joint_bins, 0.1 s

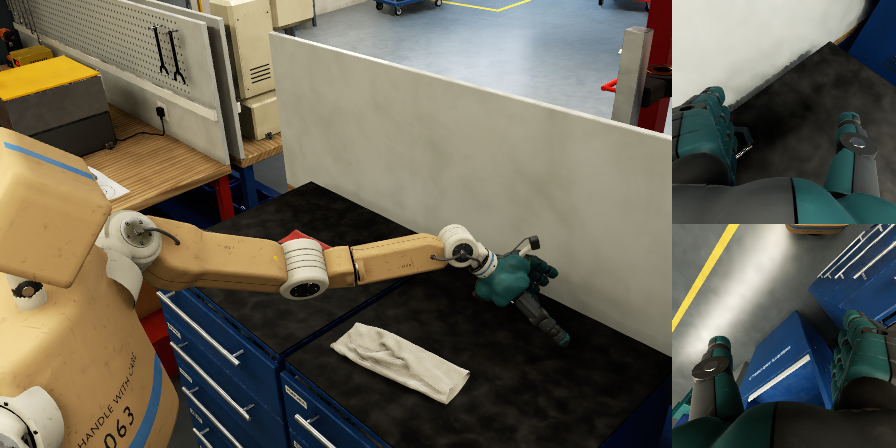R joints 56 16 63 19 -117 -80, 660 -242 102, 0 0 -100, 0 100 0, 156, tips 0 -96 181, 43 93 184, 14 93 184, -14 93 184, -43 93 184. L joints 48 35 41 -143 46 -101, 832 503 61, 74 6 -67, 8 -100 0, 156, tips 0 96 180, 43 -93 184, 14 -93 184, -14 -93 184, -43 -93 184. Torso joints 668. Camera 521 -673 1001, -10 85 -52, 99 7 -7

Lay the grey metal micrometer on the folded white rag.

128 128 128 128 128 128 255 128 128 128 128 128 128 128 128 128 128 128 128 128 128 128 129 127 125 128 126 127 255 128 128 128 128 128 128 128 128 128 128 128 128 128 128 128 128
